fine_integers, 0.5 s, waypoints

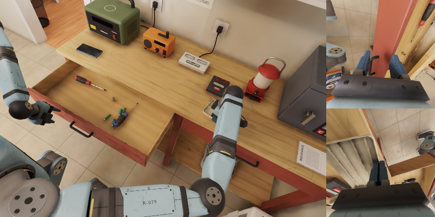R 676 -575 212, -7 4 -100, -98 19 7, 2. L 338 112 123, 50 0 -87, 87 0 50, 50. Camera 115 -524 948, 54 21 -82, 48 -87 9
67551,-57468,21155,19759,-24008,-1112,190,33794,11244,12287,19255,19232,5132,4972

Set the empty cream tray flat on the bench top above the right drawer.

71143,-67164,18006,21974,-22420,-86,0,33804,11257,12290,19255,19234,5131,4972
